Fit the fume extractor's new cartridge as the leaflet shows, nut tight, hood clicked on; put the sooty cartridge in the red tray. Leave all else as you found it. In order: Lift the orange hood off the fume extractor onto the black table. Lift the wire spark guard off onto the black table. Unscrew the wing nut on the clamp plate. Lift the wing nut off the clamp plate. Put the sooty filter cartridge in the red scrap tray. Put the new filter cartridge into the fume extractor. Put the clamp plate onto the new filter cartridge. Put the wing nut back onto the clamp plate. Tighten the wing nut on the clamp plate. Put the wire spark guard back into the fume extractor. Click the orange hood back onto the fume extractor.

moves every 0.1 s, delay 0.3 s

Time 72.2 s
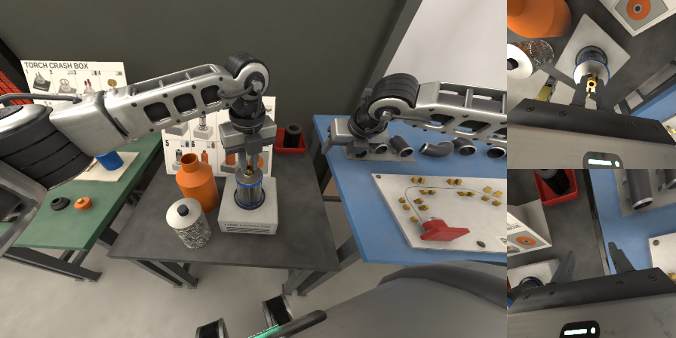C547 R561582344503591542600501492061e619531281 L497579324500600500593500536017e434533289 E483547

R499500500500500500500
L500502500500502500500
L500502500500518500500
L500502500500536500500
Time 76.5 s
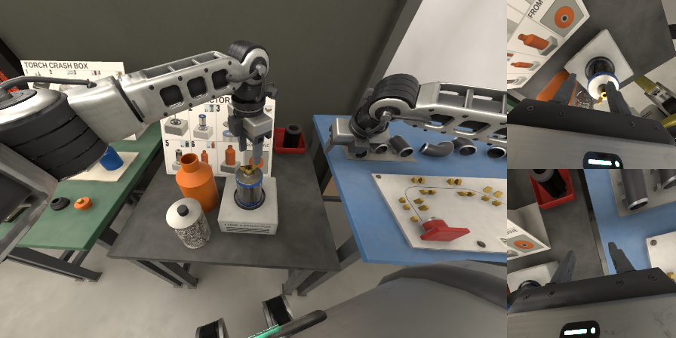C547 R562582345504591542600500490061e619531281 L497577332500600500560500420055e439529289 E483547

L477500489499490500500
L477500497499490500500
L481501505499490500500
L487500512500490500500
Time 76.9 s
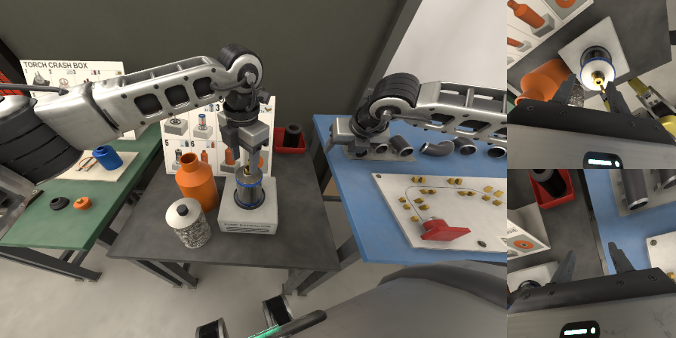C547 R562582345504591542600500490061e619531281 L490577324500600501573500432056e428530288 E483547

L494500517500490500500
L501500520500490501500
L509500518500490501500
L514500515501489500500
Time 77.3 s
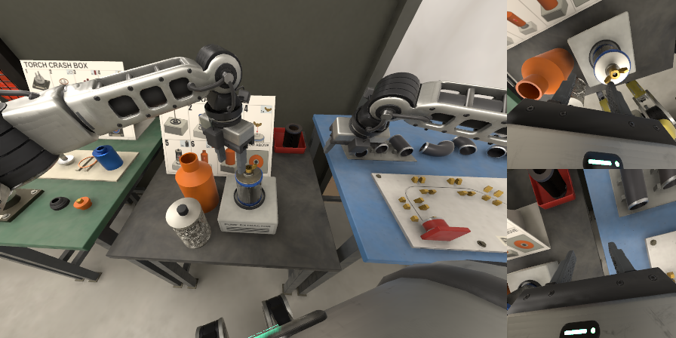C547 R562582345504591542600500490061e619531281 L485577327501600500581500442056e425530287 E483547

L517500507501489500500
L517500499501490500500
L515500489501490500500
L512500482500490499500
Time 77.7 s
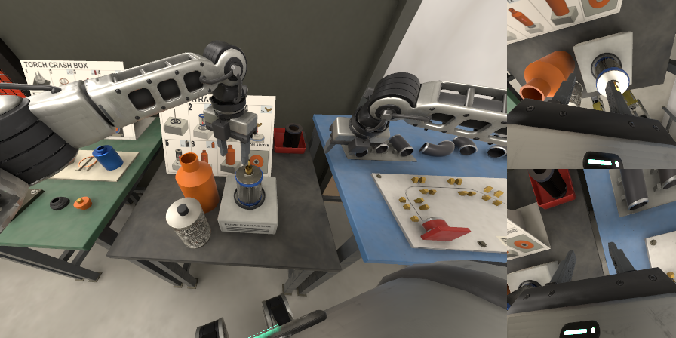C547 R562582345504591542599500490061e619531281 L489577333500600500589500455056e433530289 E483547

L505500476500490499500
L498500474500490500500
L491501476499490500500
L485501481499490500500
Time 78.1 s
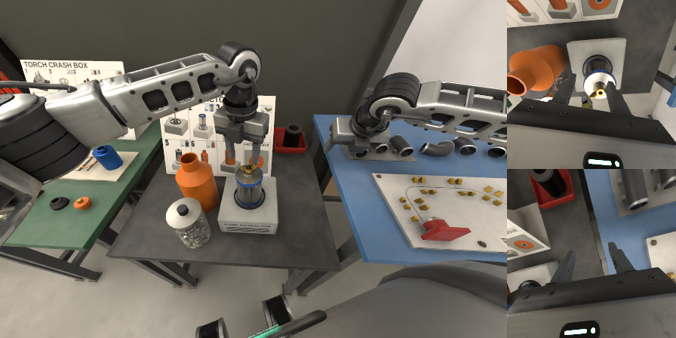C547 R562582345504591542600500490061e619531281 L494577328500600500595500469055e433530288 E483547

L482500489500490500500
L481500497500490500500
L483500506499490500500
L487500514499490501500
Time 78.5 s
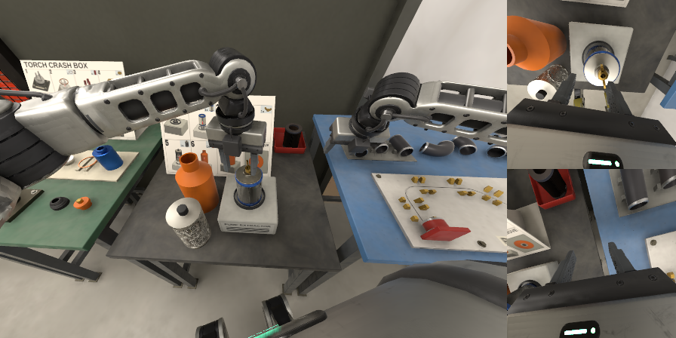C547 R562582345504591542600500490061e619531281 L489577319500600501599500485056e424531286 E483547

L493500519499490501500
L500501520500490500500
L507501518501489500500
L513500513500489500500
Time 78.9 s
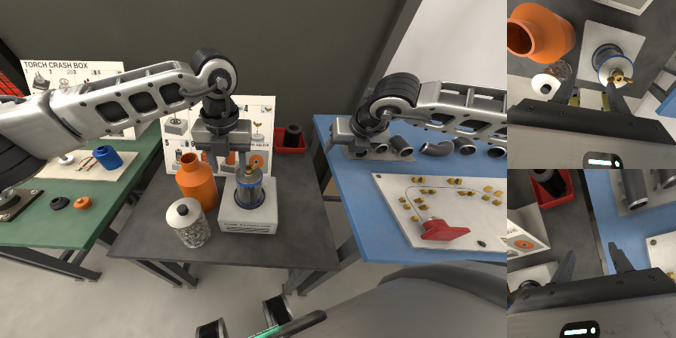C547 R562582345504591542600500490061e619531281 L484577322500600500600500498056e423531286 E483547

L517500504500490500500
L519500496501490500500
L518500487501490500500
L515500480500490500500
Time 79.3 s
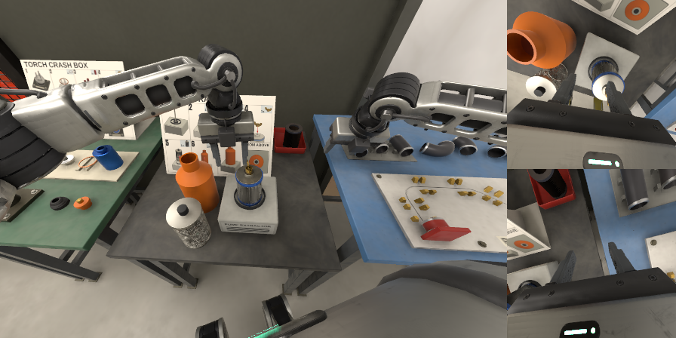C547 R562582345504591542599500490061e619531281 L487578329500600499599500514055e429531288 E483547

L509500476500490500500
L503500474500490499500
L495500477500490499500
L489500483499490500500
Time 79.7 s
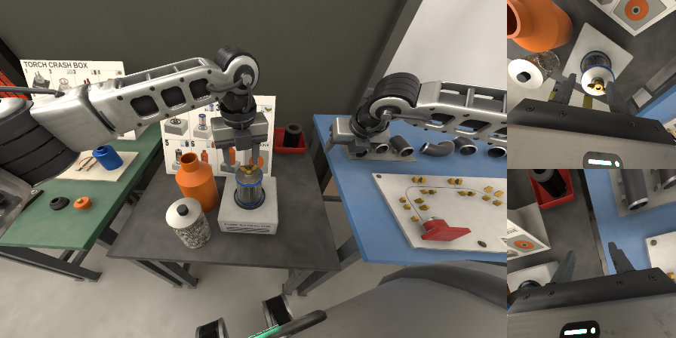C547 R562582345504591542600500490061e619531281 L494578321500600500595500530056e430531288 E483547

L485501491499490500500
L482501499499490500500
L482500508500490500500
L486500515500490501500
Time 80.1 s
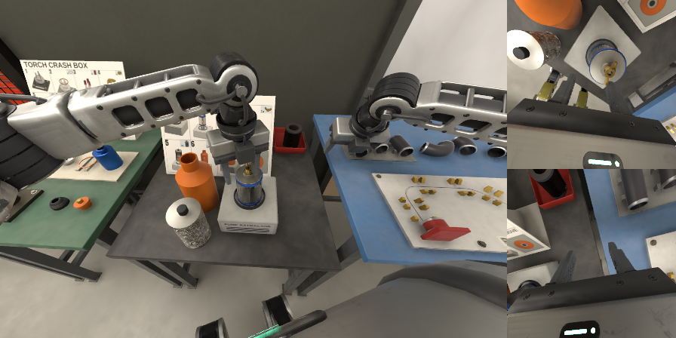C547 R562582345504591542600500490061e619531281 L491578314500600500591500543056e424532286 E483547

L492500519500490501500
L499500520500489500500
L508500516500489500500
L514500511500490500500
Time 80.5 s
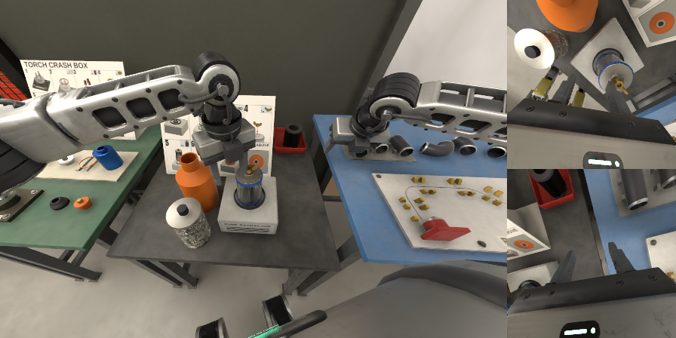C547 R562582345504591542600500490061e619531281 L485578318500600500583500555056e422532286 E483547

L519500504501490500500
L523500496501490500500e518505504
L523500487501490500500e514505503
L520500482500491499500
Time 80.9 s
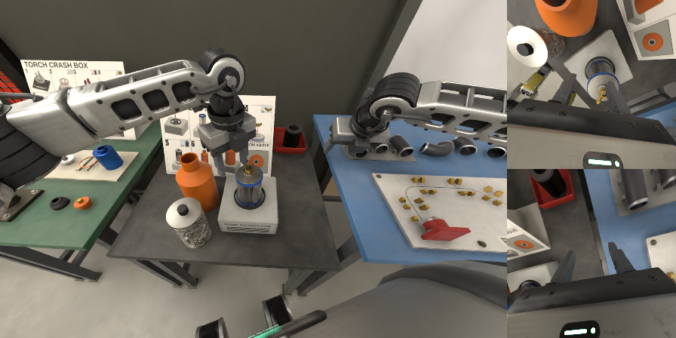C547 R562582345504591542599500490061e619531281 L488578324500600499574501567055e428531288 E483547

L512501481500494499500
L504500484
L499500490
L500500498
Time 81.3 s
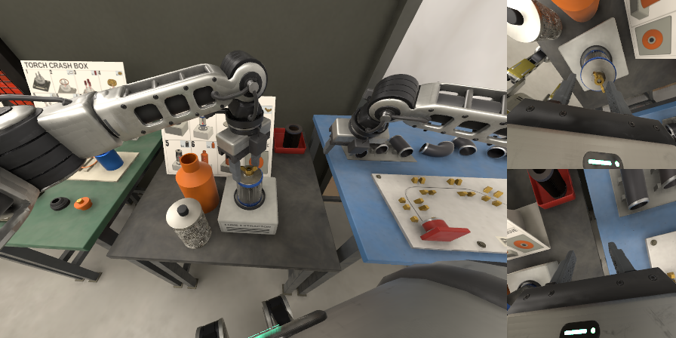C547 R562582345504591542600500490061e619531281 L497578318500600500564500577056e432533288 E483547

L501500509
L502501518
L499504521
L497507518
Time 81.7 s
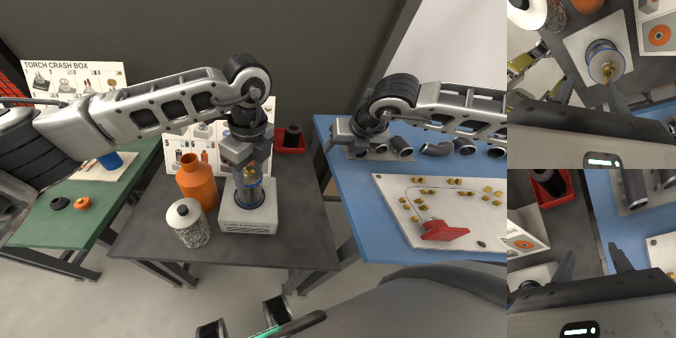C547 R562582345504591542600500490061e619531281 L497578316500600500563500578056e432533288 E483547

L497506510
hold
hold
L500500500
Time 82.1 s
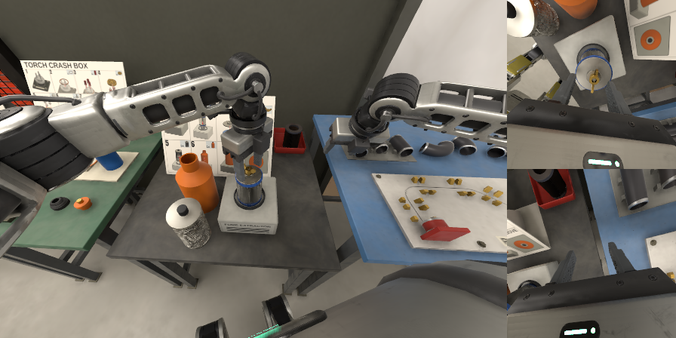C547 R562582345504591542600500490061e619531281 L497580323500600500563500578056e434533289 E483547

L500500500500500500460
L500500500500500500460
L500500500500500500460
L500500500500500500482
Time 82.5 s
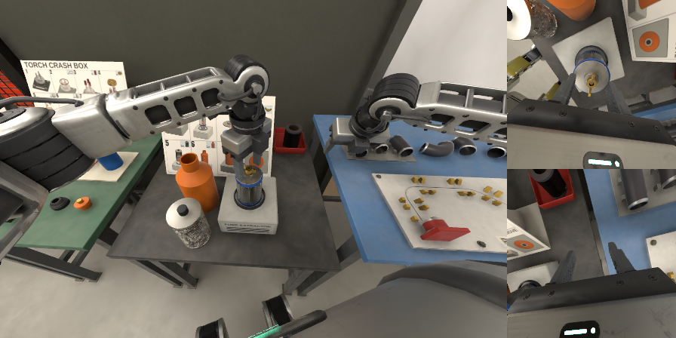C547 R562582345504591542600500490061e619531281 L497580324500600500563500578048e434533289 E483547

L500500500500504500500
L500500500500521500500
L500500500500539500500
L500500500500548500500
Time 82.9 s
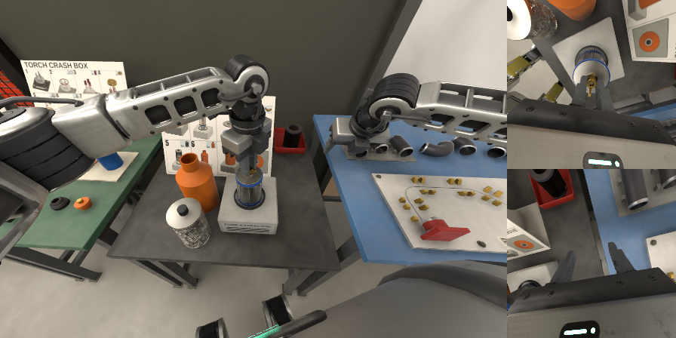C547 R562582345504591542600500490061e619531281 L497580324500600500565500576017e434533289 E483547

L501500500500549500500
L501500500500550500500
L501500501500550500500
L501500501500550500500
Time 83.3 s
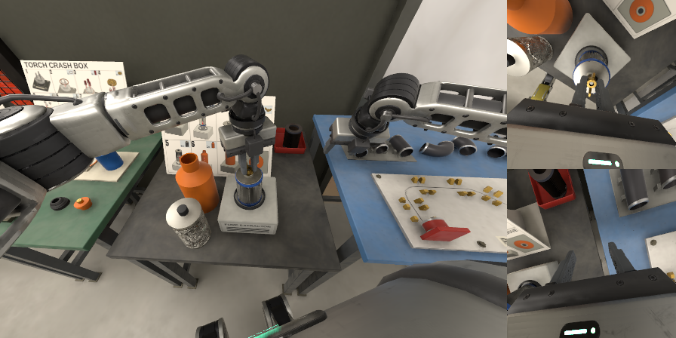C547 R562582345504591542600500490061e619531281 L497580324500600500599500515017e434533289 E483547

L501500500500550500500
L500500500500551500500
L500500499500549500500
L500500500500538500500
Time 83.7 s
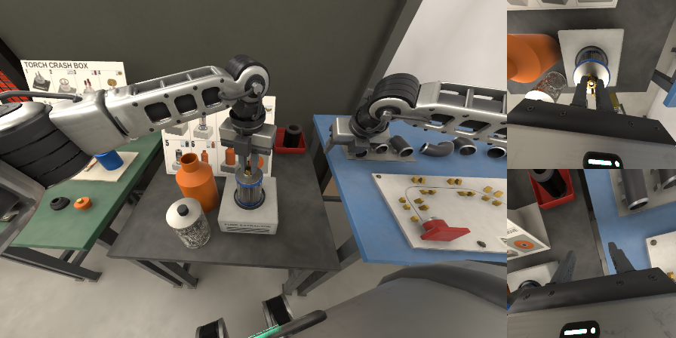C547 R562582345504591542600500490061e619531281 L497580324500600500588500453016e434532289 E483547

L500500500500526500500
L500500500500520500500
L500500500500498500500
hold
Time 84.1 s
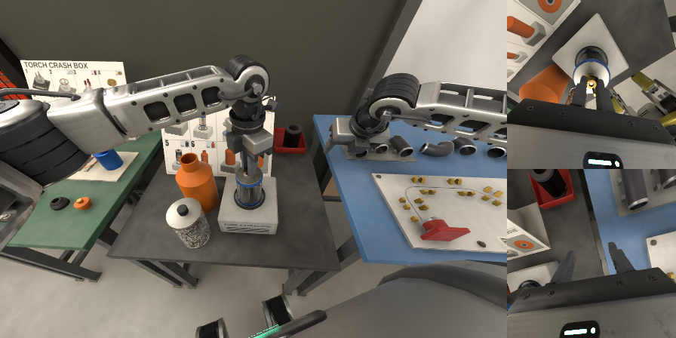C547 R562582345504591542600500490061e619531281 L497580324500600500552500415017e434531289 E483547

hold
hold
hold
L500500500500500500540
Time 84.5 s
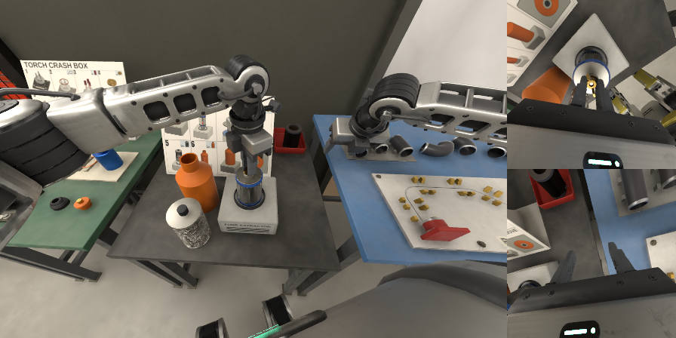C547 R562582345504591542600500490061e619531281 L497580324500600500554500416016e434531289 E483547

hold
hold
hold
R500498500 L500499500
R499487499 L500489500
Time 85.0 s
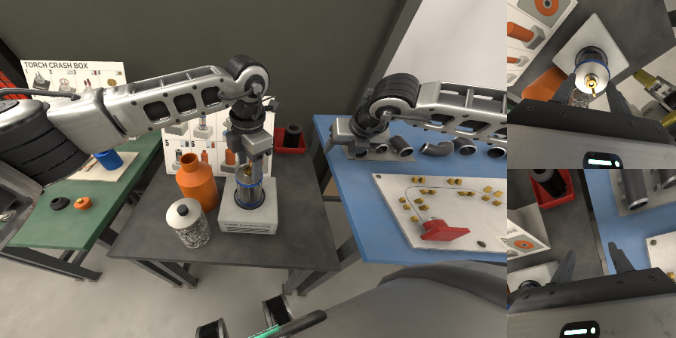C547 R562582345504591542600500490061e619531281 L497580324500600500554500416056e434531289 E483547

R497474499500499500500 L499476500500499500500
R487463495500496500500 L494465502501497500500
R476460490500492500500 L488462506502494499526
R463468485499489500500 L478474511504489498500
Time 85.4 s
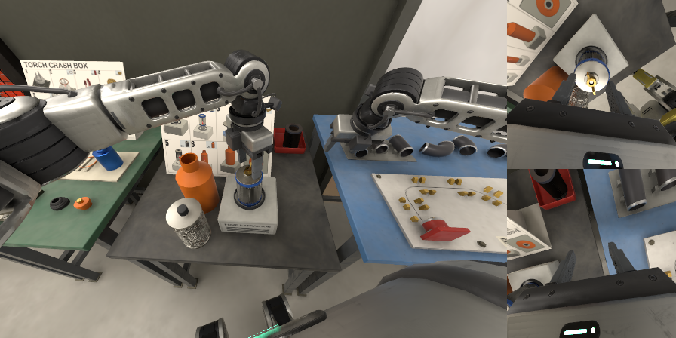C547 R561577345504591542600500490061e619530281 L497576324500600500554500416056e434529289 E483547

R454479481499486499500 L470492515506485497500
R448490479499483499500 L466502517507483497500
R447497478499482500500e475494531 L466504518507483496500
R447500477499483500500 L466504517507483496500
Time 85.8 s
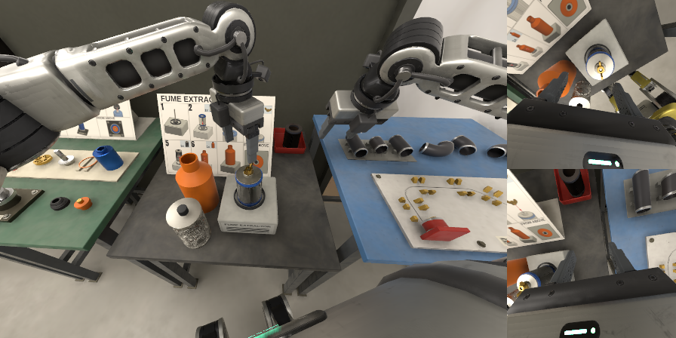C547 R547563339498591542600500506061e614528290 L488565328502600506566503425082e427524287 E483547

R446501477499483500500 L466504517507482497500
R446501477499482500500 L466504517506482497500
R447500477499482500500 L467504517506483497500
R447500476499482500500e456495528 L466503516507483497500
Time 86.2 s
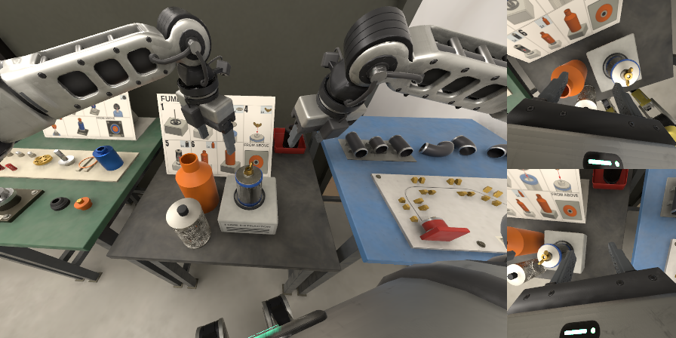C547 R524563329488591539595499531061e601527304 L474567335505598517583506445082e415526283 E483547

R446500476499482500500e453494525 L466503516507483497500
R447500477499482500500e452496521 L465503517507483497500
R447500477499482500500e451496517 L465504517507482497500
R447500476500482500500 L466504517507483496500
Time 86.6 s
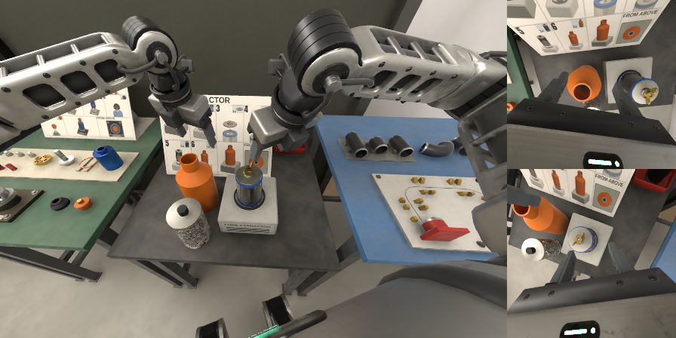C547 R501563319479592533583499555061e582525317 L459569342504596527595505468082e406528278 E483547

R447501476500482500500 L467503516507484497500
R448506477499483501500 L470502514506486498500
R451514478499484501500 L476502511505488498500
R460526482499487500500 L484501508503492498500
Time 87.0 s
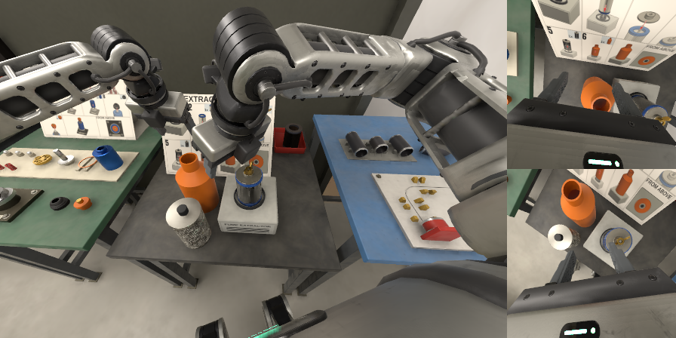C547 R479563309472592526566499575061e560523322 L445570349500593537600502493082e400530274 E483547

R471535487500490500500 L490501504502495499500
R483535493500494501500 L496500502
R493530497 L499500501
R498521499
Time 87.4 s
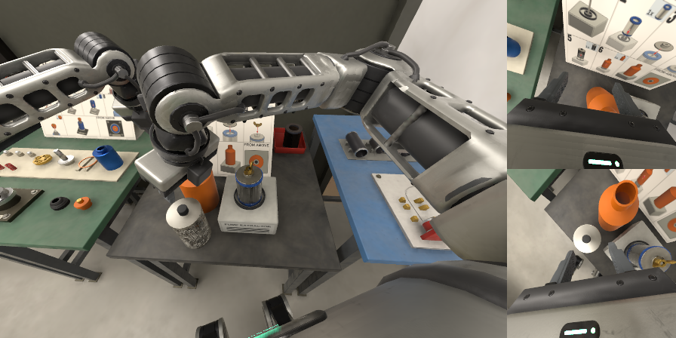C547 R461574300468593519549499587061e543528323 L437570353497591542600500507082e397531272 E483547

R500513500
R500506500
hold
hold
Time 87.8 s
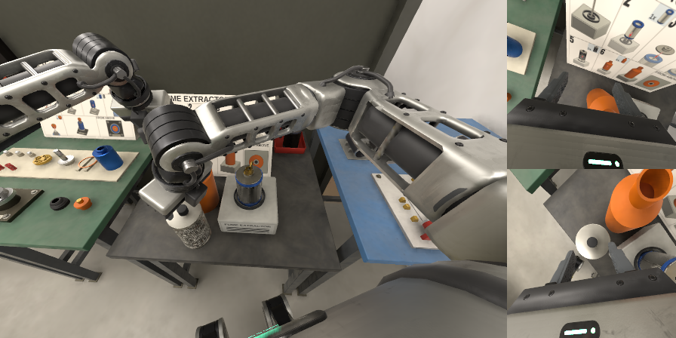C547 R459582300467592519548500588061e542534322 L436570353497591542600500507082e397531271 E483547

hold
R497511503
R493521505
R492523505
R494518503
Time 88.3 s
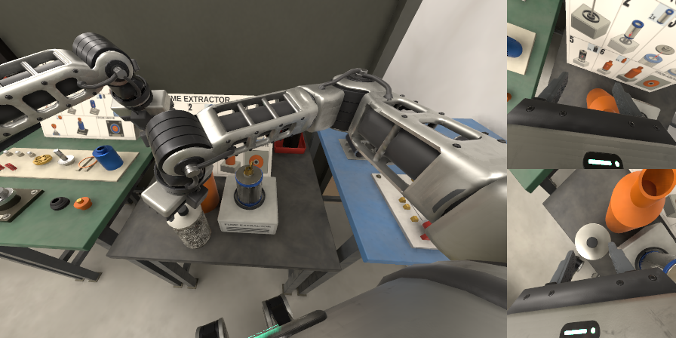C547 R459583300467592519548500587061e542535322 L437570353497591542600500507082e397531271 E483547

R496512502
R497507501
hold
R500501501
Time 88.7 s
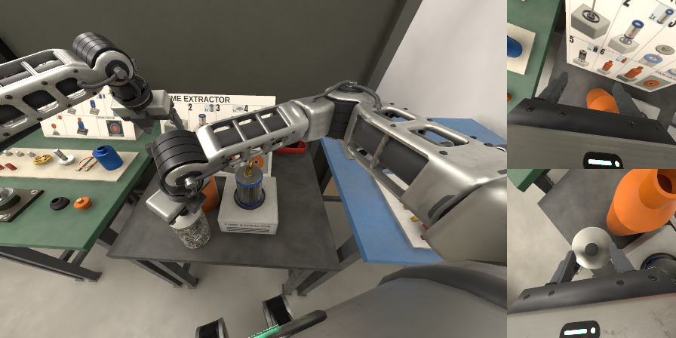C547 R457592302467593518549500587061e540540322 L437570353497591542600500507082e397531271 E483547

R500500501500500500460
R500500500500500500460
R500500500500500500460
R500500500500500500475
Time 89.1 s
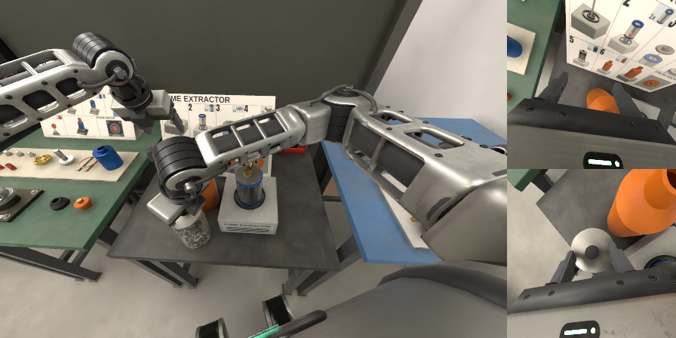C547 R456593302467592518548500587061e540540322 L437570353497591542600500507082e397531272 E483547

hold
hold
hold
hold
hold
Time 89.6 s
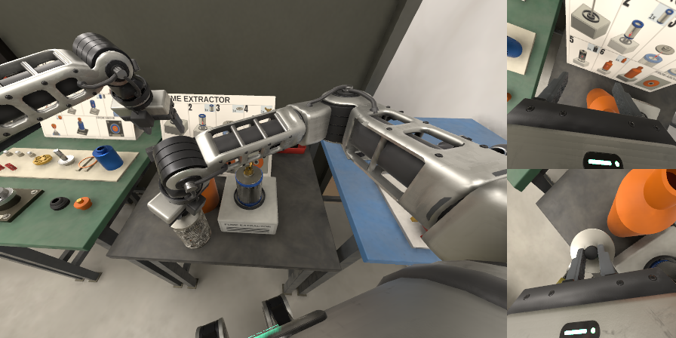C547 R456593302467593518548500588023e540540321 L437570353497591542600500507082e397531271 E483547

hold
R500488500e499490501
R500474500
R501460499
R503452498
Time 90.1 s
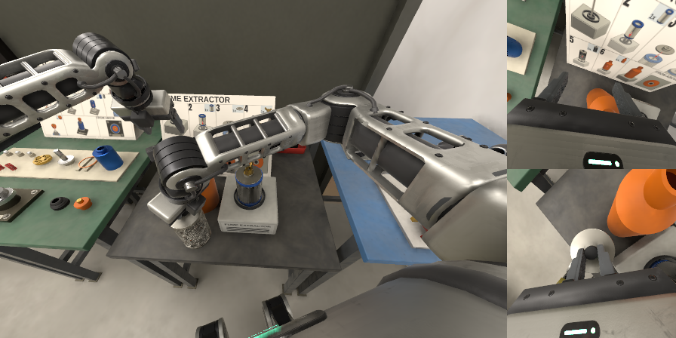C547 R456593302467593518548500587023e540539322 L437570353497591542600500507082e397531271 E483547

R507447498500502500500
R513447495500503500500
R522451492500504500500
R530457490500506500500
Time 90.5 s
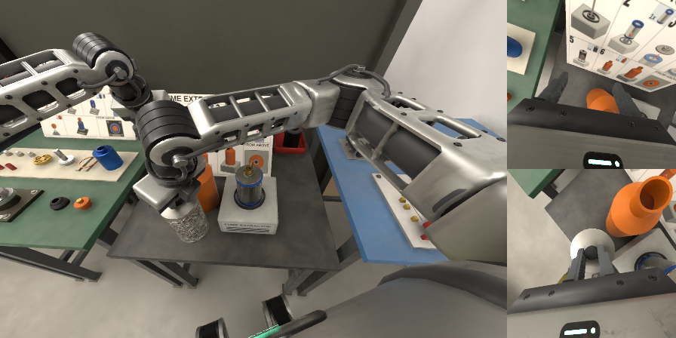C547 R457575302467593518549500587023e540528322 L437570353497591542600500507082e397531271 E483547

R538464488500508500500
R544470488500509500500
R546473496500510500500
R545473507500511500500
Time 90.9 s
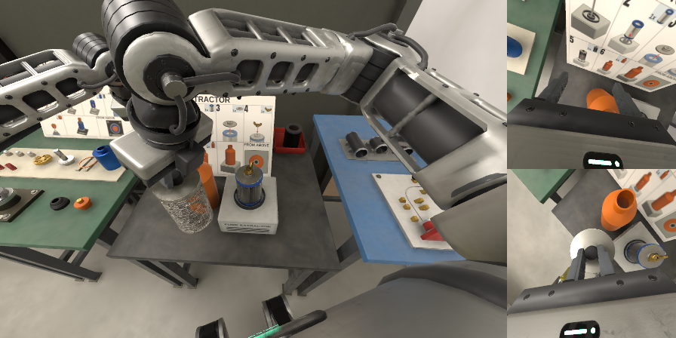C547 R467555298468593521555500583023e547518322 L437570353497591542600500507082e397531271 E483547

R537472523500512500500
R529473536500512499500e538485490
R521475545500511499500e534485489
R515479548500510500500e525493492
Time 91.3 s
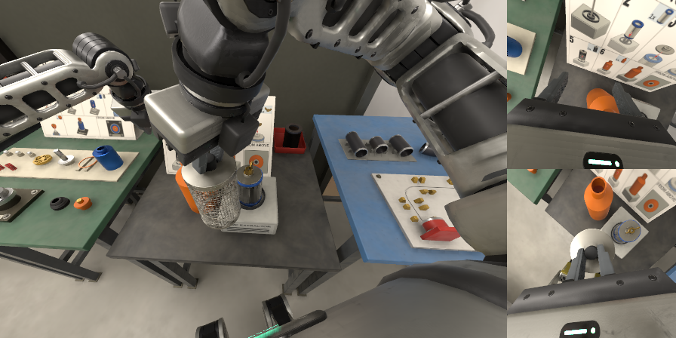C547 R486543298471592525567500575023e562513320 L437570353497591542600500507082e397531271 E483547

R511495544500509501500e517504496
R509512536500507500500
R506526521501504500500
R502530507
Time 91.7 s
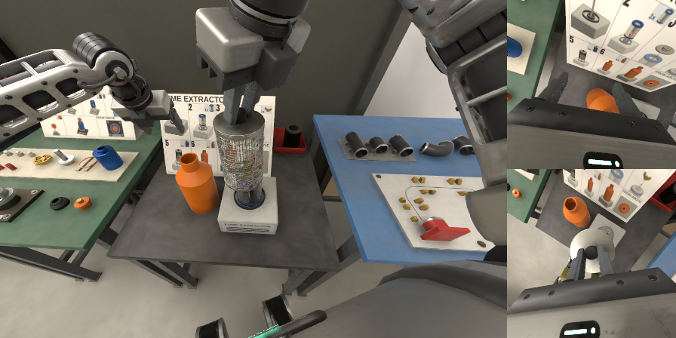C547 R495534319476593529578501562023e574510317 L437570353497591542600500507082e397531271 E483547

R500526500
R500519499
R500512499
R500508499
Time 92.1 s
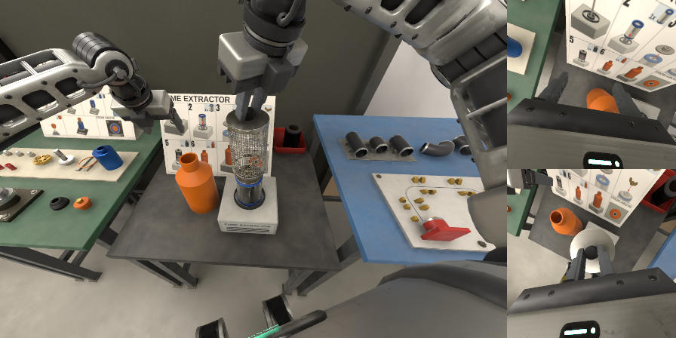C547 R496545324477592531580500559023e577516317 L437570353497591542600500507082e397531271 E483547

R500504500
hold
hold
hold
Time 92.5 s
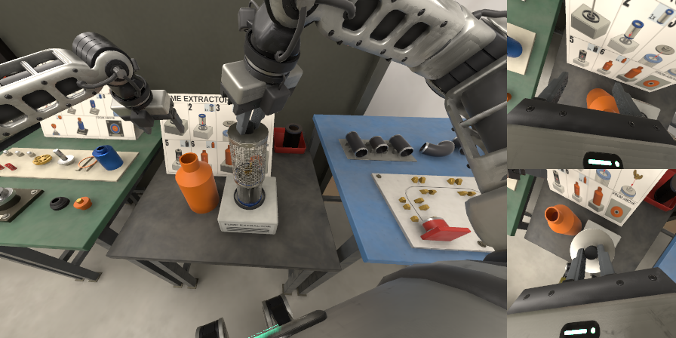C547 R496549324477592531580500559023e577518318 L437570353497591542600500507082e397531271 E483547

R500510500
R500522500
R500532499
R500536499
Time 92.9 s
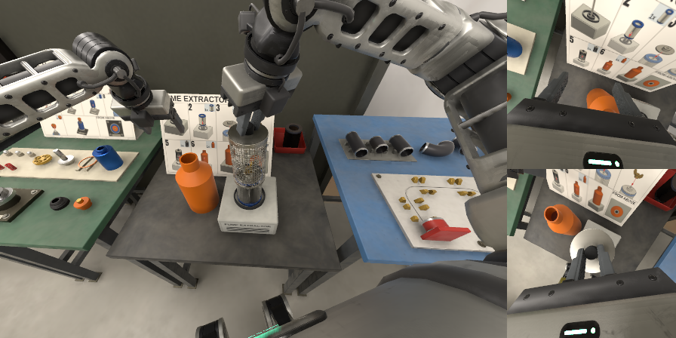C547 R496551324477592531580500559023e578519318 L437570353497591542600500507082e397531272 E483547

R500534499
R500528500
R500519500
R500513499
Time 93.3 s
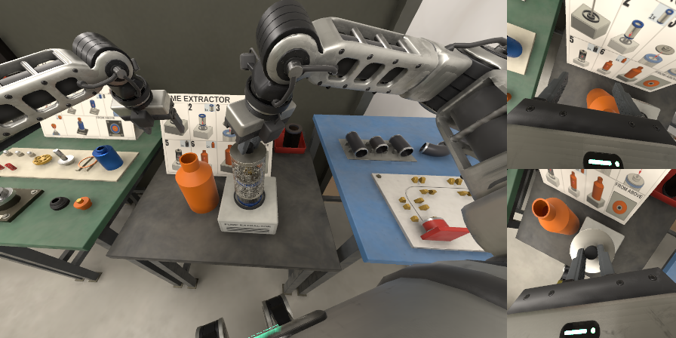C547 R496565324477592531580500559023e579526318 L437570353497591542600500507082e397531271 E483547

R500509499
R500507500
hold
hold
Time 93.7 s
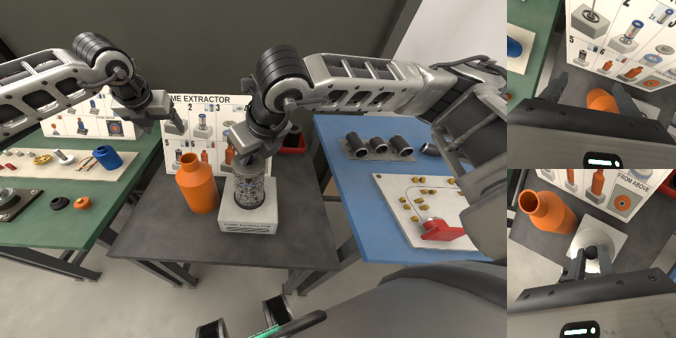C547 R496572324477592531580500559023e579530318 L437570353497591542600500507082e397531271 E483547

hold
R500501500500500500527
hold
hold
hold
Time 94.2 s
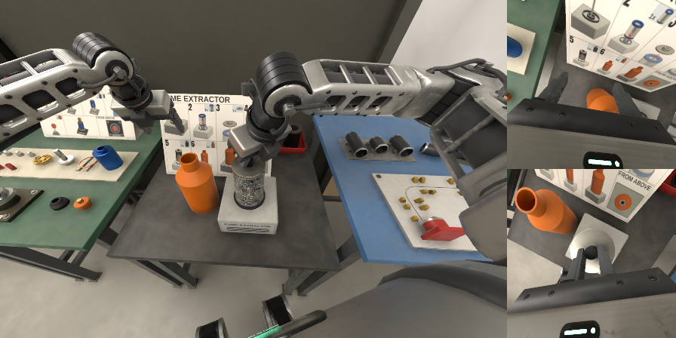C547 R496573324477592531580500559024e580530318 L437570353497591542600500507082e397531271 E483547

R500493500 L503500495500501500500
R500481500 L509500487500502500500
R505470501500502500500e503481498 L517501477500504500500
R515462504500505500500 L523501468500505500500
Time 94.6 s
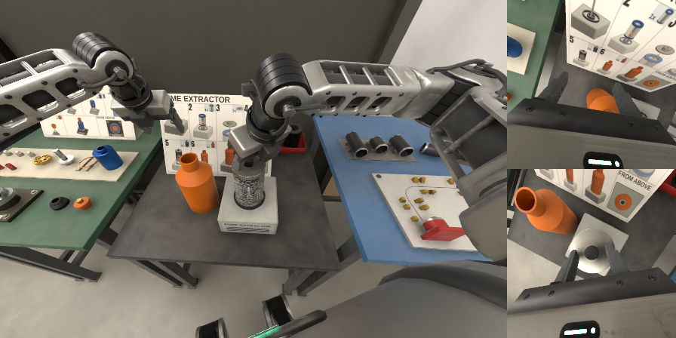C547 R496573324477592531580500559050e580530318 L437570353497591542600500507082e397531271 E483547

R529464509500509500511 L526500464500506500500
R543473513501514500500 L527499463500506500500
R550481515501517500500 L524501467499505500500
R552482515502517500500 L519501474499504500500
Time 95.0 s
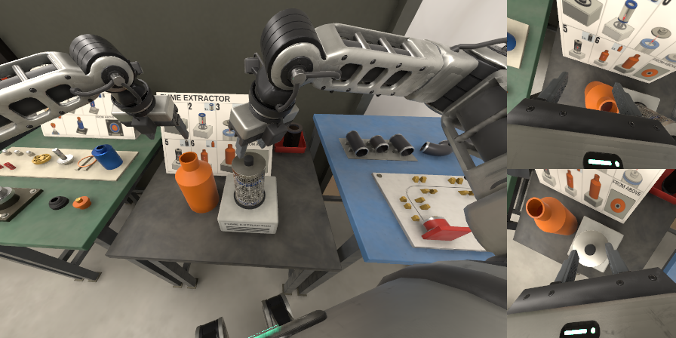C547 R502557326479592532584500554055e584522315 L446569340500590543600500500082e394531268 E483547

R551483515502517500500 L513501482499503500500
R550484514501516500500 L508500489
R543486513501514500500e525497477 L505500494500502500500
R534490510501511500500e518498482 L502500498500501500500
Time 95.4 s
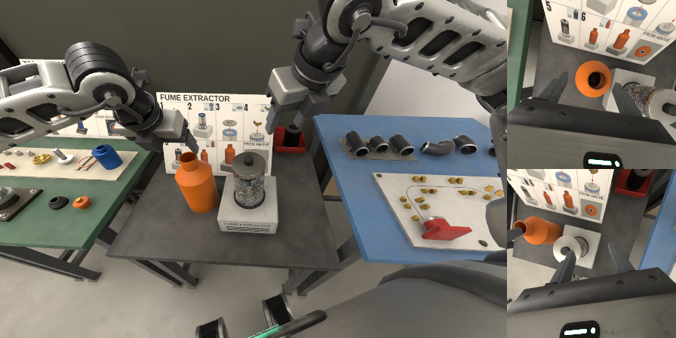C547 R521550331486591538594500534061e599521306 L454570330502591542600500494082e393531267 E483547

R524493507501508500500
R515496504500506500500
R508497503
hold
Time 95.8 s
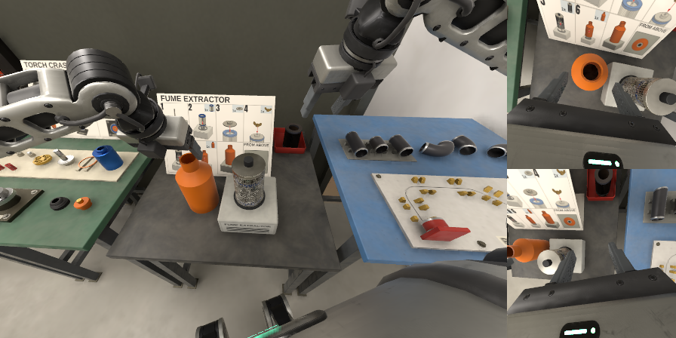C547 R539546337493591541599500515061e608522298 L455571327503591542600500492082e393532267 E483547

hold
hold
L501509504
L501518508
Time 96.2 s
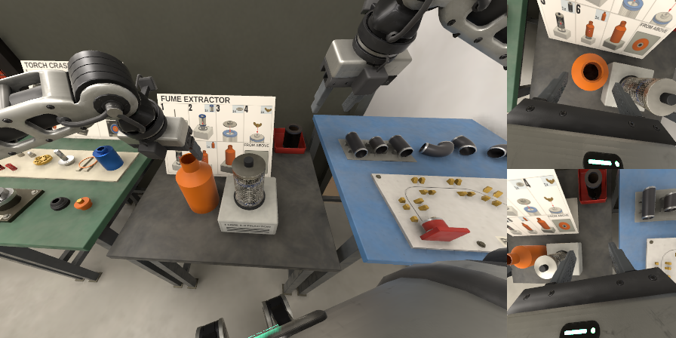C547 R541545337495591542599500512061e608522297 L455571327503591542600500492082e393532267 E483547

L501524511
L500524512
L501520509
L501514507
